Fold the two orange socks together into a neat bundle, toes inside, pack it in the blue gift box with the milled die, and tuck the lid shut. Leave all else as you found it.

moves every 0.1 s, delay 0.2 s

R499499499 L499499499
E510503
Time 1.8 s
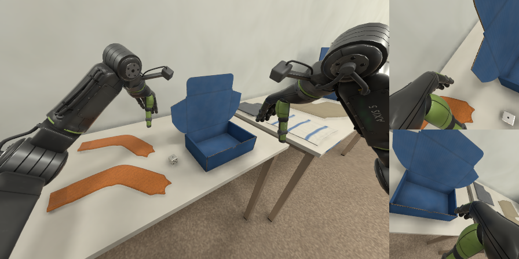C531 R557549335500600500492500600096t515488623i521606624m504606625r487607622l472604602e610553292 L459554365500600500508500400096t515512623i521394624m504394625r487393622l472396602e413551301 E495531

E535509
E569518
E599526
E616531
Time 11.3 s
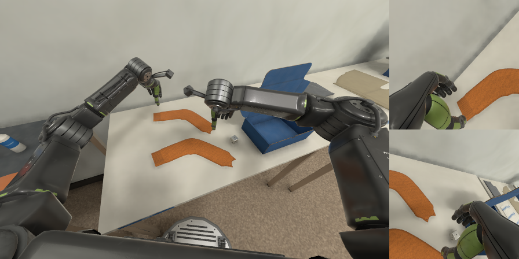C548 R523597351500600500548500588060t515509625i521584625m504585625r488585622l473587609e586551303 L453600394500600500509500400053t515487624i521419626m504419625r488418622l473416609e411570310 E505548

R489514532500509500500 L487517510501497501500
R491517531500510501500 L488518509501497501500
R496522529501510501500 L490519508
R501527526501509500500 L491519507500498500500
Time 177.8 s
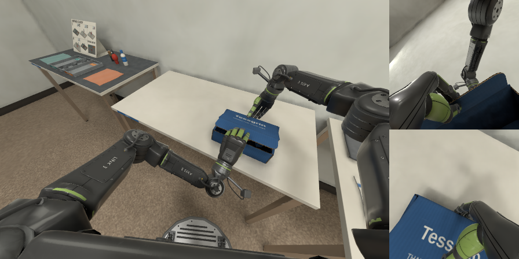C548 R569609372449577461543562566096t515488623i521605624m504609625r487609621l472605602e595545298 L548596331556513582493599489000t516463624i525451625m504450624r487450621l473450609e452587312 E505548

Ri499488503r499483504
Ri499488503m500482502r499483504
Ri500488503r500483504
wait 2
Rr500484503
R491499493497500502500
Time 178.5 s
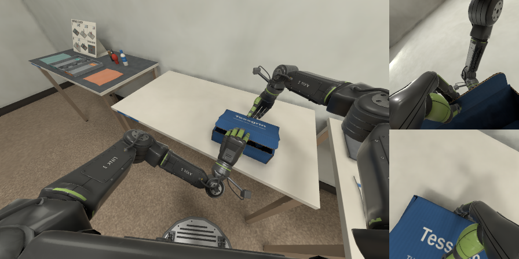C548 R569609372449577462543562566096t516488623i521602625m504606626r488606622l472605602e595545298 L548596330556513582493599489000t516463624i525451625m504449624r487450621l473450609e452587312 E505548

hold
Ri499489502
Rm500484501
hold
Rr500485502
hold
hold
R491498492m500485501
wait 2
Rr500486503
hold
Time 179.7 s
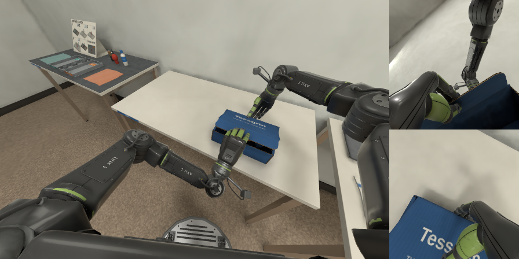C548 R569609372449577462543562566096t516488623i521602625m504606625r488606622l472605602e595545298 L548596330556513582493599489000t516462624i525451625m504449624r487450621l473450609e452587312 E505548

L501503508502499499500
Rm500486501 L501504508504499498500e502508496
Rr500486503 L501504508505499497500e502513493
L501504508506499496500e504513493
Rr500487503 L501504508507499495500
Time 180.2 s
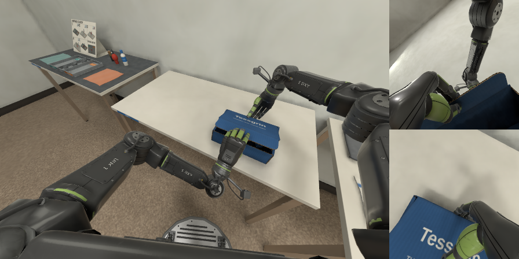C548 R569609372449577462543562566096t515488623i521602625m504606625r488606622l472605602e595545298 L548596330556509582495600493000t516463624i525451625m504449624r487450621l473450610e452588311 E505548

L501504508508499494500
L501503508508498494500
L501503507508498495500e509510492
L501502506508499495500e507512491
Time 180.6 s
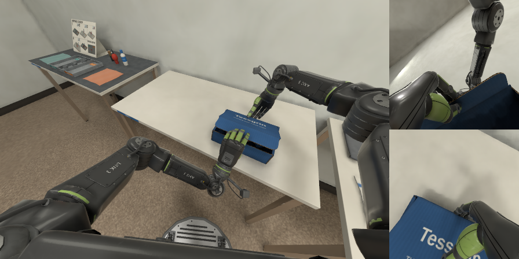C548 R569609371449576461543562566096t515488623i521602625m504606625r488606622l472605602e595545298 L548596330556495583503600504000t516462624i525451625m504449624r487450622l473449610e453593308 E505548

Rm499489501r499490502 L500502504507499495500e507511491
Ri499492502m499492500 L500502503505499496500e507509492
Rm500494500r500494501 L500501503504499498500
Ri500495501m500495500r500495501 L500500504502499499500
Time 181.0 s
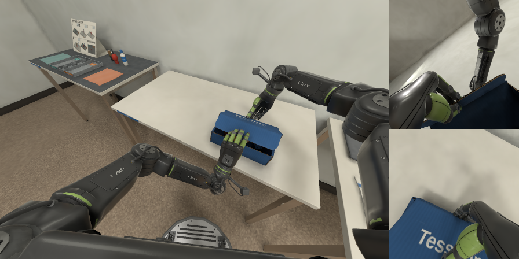C548 R568609371448576460542563565096t515488623i521597626m504600626r487602623l472605602e595545298 L548597331554482582510598515000t516463624i525451625m504449624r487450622l473451609e456597305 E505548

Rm500497501r500496500 L499500504
Ri500496500m500498500r500497500
Rm500499500r500498500
Ri500496501m500499500r501499500
Ri500494502m500500501r501499500 L501501504
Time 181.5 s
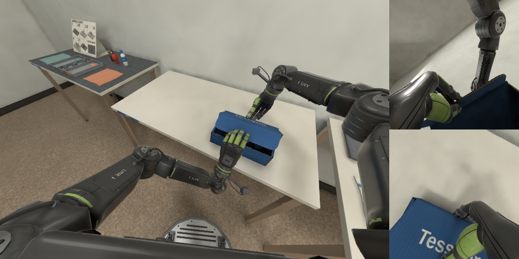C548 R568609370448575460542564565096t515488623i520597626m504601626r487602623l472605602e595545298 L548597331554479582512598518000t516463624i525451625m504449624r487450622l473451609e457599304 E505548

Rm500501500r501499500 L502501504499498501500
Ri500495501r500500501 L502502504498498502500e500506496
Rm500501500 L503503504497499502500e498508494
Ri500496500r500500501 L502504505496499502500e498507495
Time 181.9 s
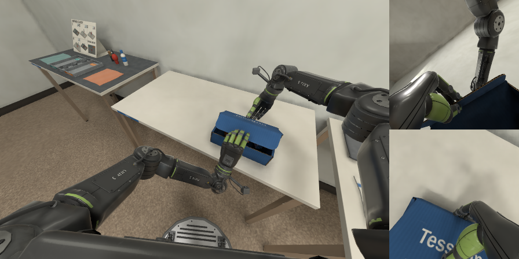C548 R568609371448575460542564564096t515488623i521599626m504604626r488604622l472605602e595545298 L549597331553479582511598518000t516463624i525451625m504449624r487450622l473451609e458599303 E505548

Rr500499500 L501504506496499502500e498505496
L500505506497499502500e498503498
Ri499493502m500499500r499498500 L500503507498499502500i494512495m500504498r501503499e499501499
Ri499492502m500499500
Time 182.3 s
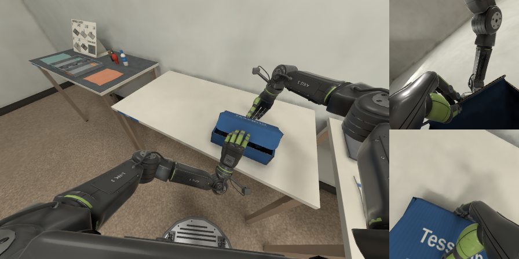C548 R568608371448575460542563565096t515488623i521601625m504606626r488607622l472605602e595545299 L550599332553484583509599514000t516463624i525451625m504449624r487450622l473451609e457602302 E505548

hold
Ri499491502
Ri499491502
Ri499490502
Lt501498498i500499500m500501500r500501500
Lt499512501m500501500r500501500
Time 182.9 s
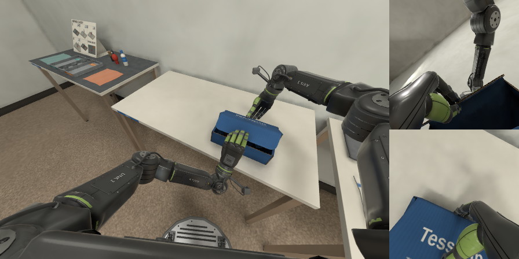C548 R568609371448576461543563565096t515488623i521601625m504607625r488607621l472605602e595545299 L550599333553484583508599513000t514463624i520449626m504448624r487449622l473451609e456602301 E505548

Lt497518502i500501500m500500501r500501500
Lt497518502m500499500
Lt497519500i500499500r500499500
Lt497519499i500501500m500500499
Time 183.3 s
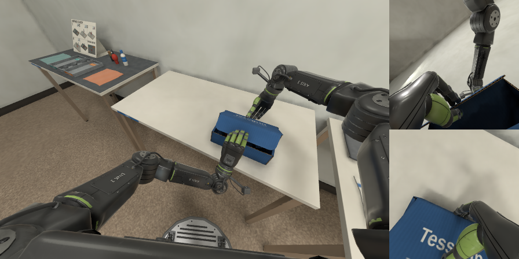C548 R568609371448576460542563565096t515488623i521601625m504606625r488607621l472605602e594545298 L550600333553485584508599513013t512476625i520449626m504448625r487450622l473451609e456602301 E505548

Lt497516499
L499500502t498511499
Rm499499500 Lt499508499m500500501
Lr500501500
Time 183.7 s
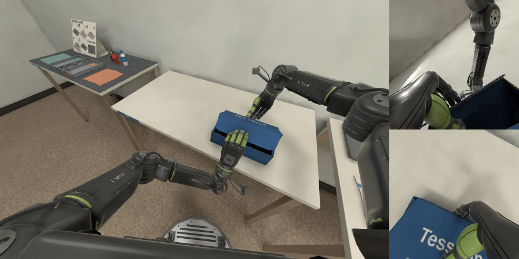C548 R568609371448575460542563565096t515488623i521600626m504606625r487607622l472605602e595545298 L550600333553485584508599513035t509498625i520448626m504447624r487449622l473451609e456602301 E505548

hold
Lm500501500
hold
L499499502499500500500
Rm500499501 L499499503497500501500
R496500496 L499499503495499503500
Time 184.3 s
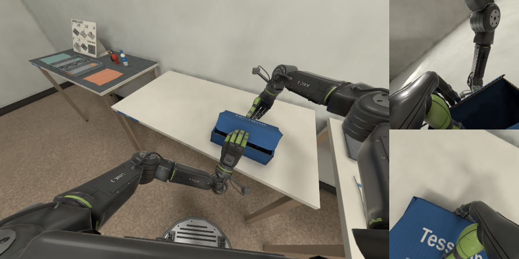C548 R568609371448575460542563565096t515488623i521600626m504606625r487607622l472605602e595545298 L550600333553485584508599513041t508504624i520448626m504447625r487449622l473451609e456602301 E505548

R496501496499500500500 L500500503493499505500
L500500503491499506500
R496501496500500500500r500499501 L500500504490498506500m500501499
Rm501499500 L500501504490498506500
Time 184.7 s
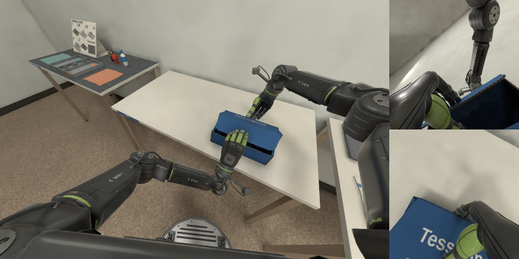C548 R568609371448576461543563565096t515488623i521600626m504606626r487606622l472605602e595545298 L550600333553493585504600506041t508504624i520448626m503447625r487449622l473451609e454602301 E505548

R497502496 L500502504490499506500
R497503496499499500500 L500503505490500506500i500499500
L501503505490500506500i500499500
R496502496r500499500 L501503505490500505500e498495504
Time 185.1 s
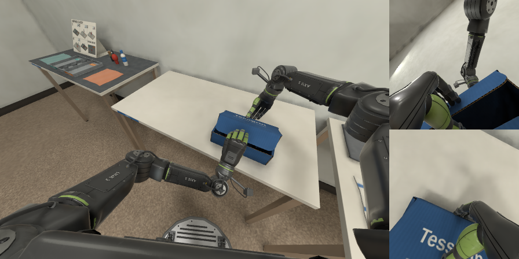C548 R568609371448577462543562565096t515488623i521600626m504606626r487607622l472605602e595544298 L551601334551509585495600492041t508504624i520450626m503447624r487449622l473451609e451602302 E505548

R496502496499500500500m500500499 L502504506490500505500m500500501
R496503496 L502504507491500506500
R497503496499500501500 L502504507491500506500
R497502496499500501500m499501500 L502504508492499505500
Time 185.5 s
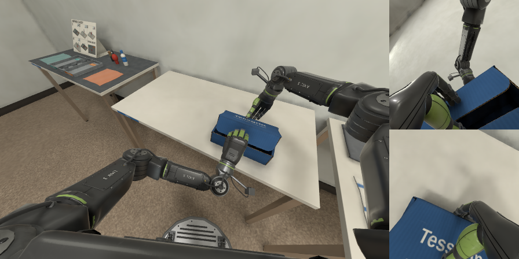C548 R568609371449577462544561566096t515488623i521600626m505606625r487606622l472605602e596544298 L551603335550525583488597479041t508504624i520449625m503447624r487449622l473451609e450601303 E505548

R496502495 L502504508493499504500
R496502496499499500500r500500499 L501503507495500503500
L500501505497500502500
R496502496r500501500 Li500498501
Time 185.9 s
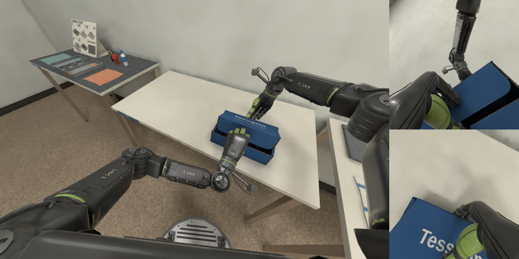C548 R568610371449578463544560567096t515488623i521599626m504606625r487606622l472605602e596544297 L553606337548537579481593468040t508504624i520450625m503448625r487449622l473451609e449600304 E505548

hold
hold
R496502495499500500500 L499501502499500501500
R496503495501500500500 L499503501498499501500i500496501
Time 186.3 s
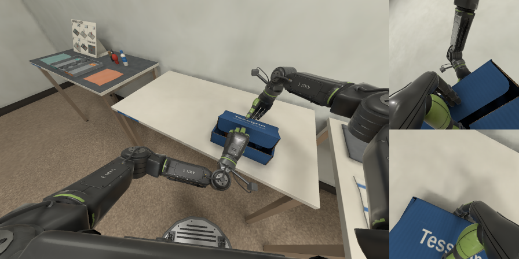C548 R568610371450578463544560567096t515488623i521599626m504607625r487607622l472605602e597544297 L553606338548540578479592466039t508504624i520451625m503448625r487449622l473451609e449600304 E505548

R496503494502499499500 L498504500497499502500i500497501
R496503494503499498500 L498505500497500502500
R496503494504500497500 L498505499496500502500
R496503494504500497500 L498506499496500503500
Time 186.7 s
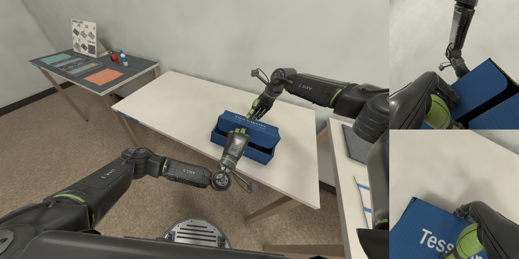C548 R567610370451580466545557569096t515488623i521599626m504607625r487607622l472605602e598543296 L553608337547543577478590463040t508504624i520450625m503448625r487449622l473451609e449600304 E505548

R496504494504500498500 L498506499496500503500
R496504495504500498500 L497506500496499502500
R496504494504500497500 L498506500496499502500e500499502
R496504494504500497500t499501500 L498506500497500502500e500498502
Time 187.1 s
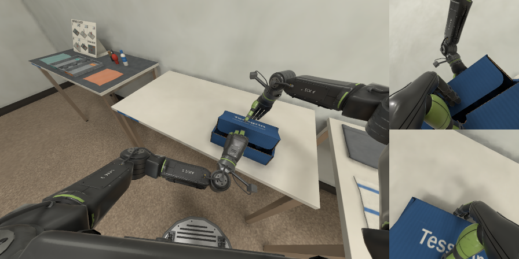C548 R567611370454585472547549573096t516487623i521598626m504607625r487607622l472605602e602541293 L552611336545549575474587459040t508504624i520450626m503448625r487449622l473451609e448600303 E505548

R495504495503500498500 L498505500497500502500e500499501
R496504495 L498503500i500499500
R496504496500499499500t500502501 L499501501
R497503496
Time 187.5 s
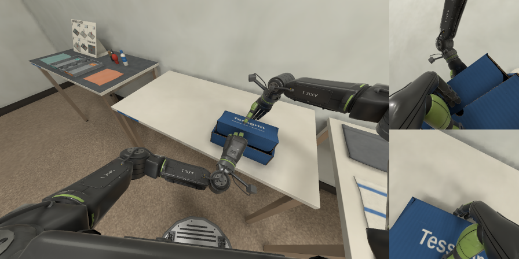C548 R566612369458588478549543576096t515487622i521598626m504607625r487607622l472605602e603540292 L552613336544553572472585455039t508504624i520450626m504449624r487449622l473451609e448600304 E505548

Li500498501
Rt500503501 Lm500498501
L499499501
R497503496500500500500 L499499500499499500500
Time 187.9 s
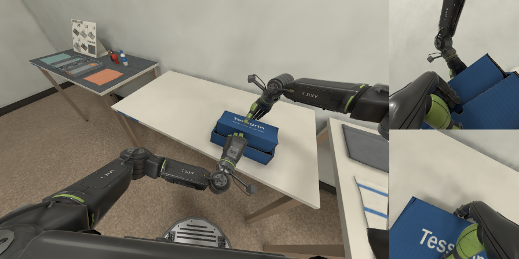C548 R566612369459589479549541576096t515487623i521598626m504607625r487607622l472605602e604539291 L552614335543554572472584454039t508504624i520450625m504450624r487449622l473451609e448600304 E505548

R497503495501500500500 L499499498
R497503495501500499500t499503501 L499498497499498501500
R497504496501500499500 L500497496
R497504496501500499500 L500497496499498500500
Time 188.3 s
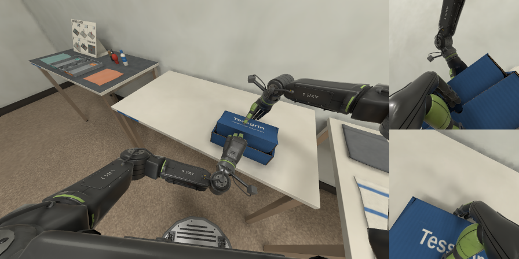C548 R566612369459589480550540577096t515487623i521598626m504607625r487607622l472605602e604539291 L551614335543554572472584453039t508504624i520450625m504450624r487449622l473451609e448601303 E505548

L499497496m500499500
R497503496501499499500 L499494496498499501500m500499500
R498503496 L498490497497499502500
R498503496t500505501 L499485497495500503500
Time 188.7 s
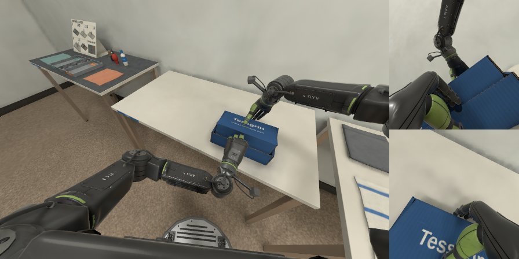C548 R566612368459590482550539577096t515487623i521598626m504607625r487607622l472605602e605539290 L551614333540556572473583451039t508504624i520452625m504449624r487449622l473451609e449602302 E505548

R498504496500500499500 L500482497493500504500e503490508
R499503497501500499500 L501480497493500504500e506488508
R499503497t499506502 L502479497493500504500e507489507
R499502497501500499500 L503480499492500504500e508489507
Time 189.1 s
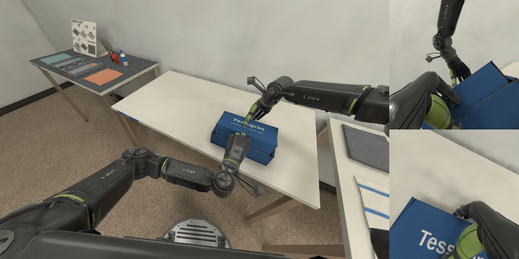C548 R566613368460590483550537578096t515486622i521597626m504607625r487607622l472605602e605539290 L551609332537563568470578445040t508504624i520449626m504448624r487449622l473451609e450599304 E505548

R498503497t499507502 L503482502492500504500e508489507
R498503497501500499500 L503484505493500503500e507488507
R498503497501500499500i500497501 L504487508493500503500
R498503497501500499500t499507502 L506495513493500504500
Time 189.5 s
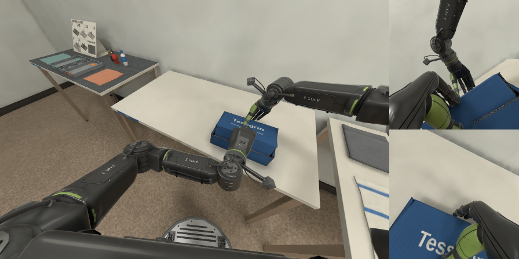C548 R566613368461590484550536579096t516487623i521595627m504607625r487607622l472605602e605538290 L552602331533572561465569437041t508504624i520448626m504448624r487449622l473451609e453595307 E505548

R498503497501500499500i500498500 L506503516493500504500
R498502498501500499500i499498500 L504509512494500503500
R499502498501500499500t499506501i499499500 L501512505495500502500
L499513500497500502500
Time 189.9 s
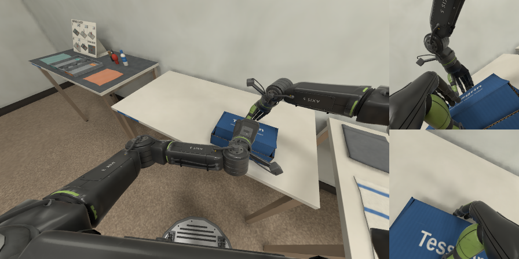C548 R565614368461591485550535579096t515488623i521596627m504607625r487607622l472605602e606538289 L555600336529579553462561431041t508504624i520448626m504448624r487449622l473451609e457591309 E505548

R499502498501500499500i500499500 L498510499
R499502498i500499500 L499506499
Rt499503500 L499502499499500500500
L499500499
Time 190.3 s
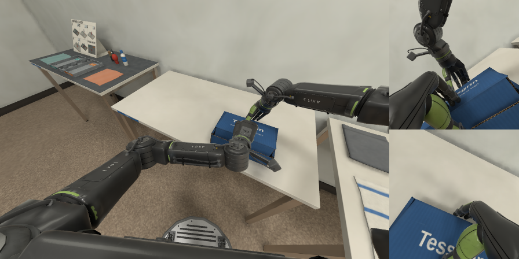C548 R565614368462591486550534580096t515490623i520597626m504607625r487607622l472605602e606538289 L555605338527583548459555427041t508504624i520448626m504448624r487449622l473451609e457592308 E505548

Ri500498501 L499499499500500500500
hold
Ri500499500
Rt500502501
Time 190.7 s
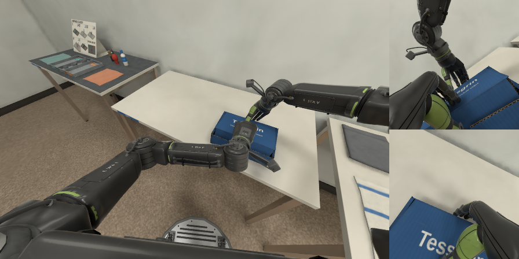C548 R565614367462591486550533580096t515491623i520597626m504607625r487607622l472605602e606538289 L555606338526584548459555427041t508504624i520448626m504448624r487449622l473451609e457592308 E505548

Ri500500499
hold
Rt500502500
Rt500501500i500501501
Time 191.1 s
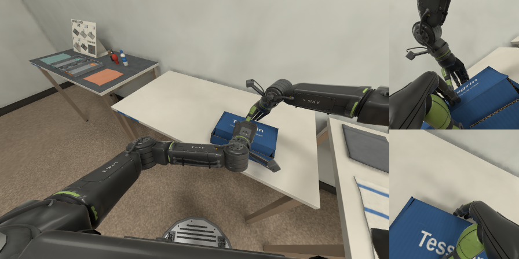C548 R565614367462591486550534580096t515491623i521597626m504607625r487607622l472605602e606538289 L555606338526584548459555427041t508504624i520448626m504448624r487449622l473451609e457592308 E505548

Ri500505500
Ri501507498
Rt500502500
hold
